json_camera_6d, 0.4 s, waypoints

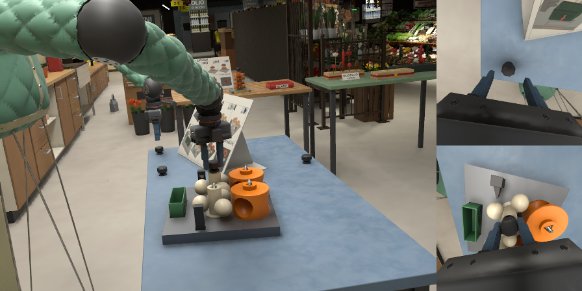R -15 54 1271, 7 96 27, 90 -18 40, 35. L -263 -42 1876, 7 96 27, 8 26 -96, 62. Base. Camera 1354, -8 -96 -27
{"right": {"position": [-0.015, 0.054, 1.271], "rotation": [-0.430, -0.218, 0.876, 0.900, -0.181, 0.397], "gripper": 0.035}, "left": {"position": [-0.263, -0.042, 1.876], "rotation": [0.994, -0.093, 0.057, 0.079, 0.263, -0.962], "gripper": 0.062}, "base": [0.000, 0.000, 0.000]}

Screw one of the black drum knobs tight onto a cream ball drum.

{"right": {"position": [-0.013, 0.055, 1.271], "rotation": [-0.172, -0.255, 0.951, 0.982, -0.116, 0.147], "gripper": 0.029}, "left": {"position": [-0.264, -0.042, 1.876], "rotation": [0.994, -0.092, 0.057, 0.079, 0.263, -0.962], "gripper": 0.062}, "base": [0.000, 0.000, 0.000]}
